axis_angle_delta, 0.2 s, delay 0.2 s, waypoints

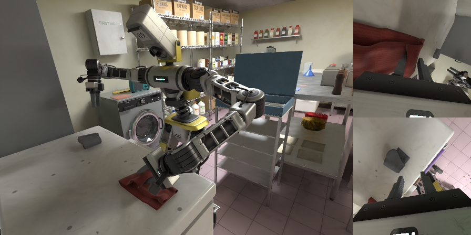R 374 -250 1031, 16 7 -98, -67 -72 -16, 44. L 463 290 889, 16 -79 -59, 12 -58 81, 30. Base. Camera 717 721 1266, -66 -67 -34, -70 71 -6

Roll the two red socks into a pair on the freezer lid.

right position: -0.1 0.1 -0.1
left position: -0.3 1.8 1.5; rotation: 0.62 0.33 -0.71 0.6
base: 0.0 0.0 0.0
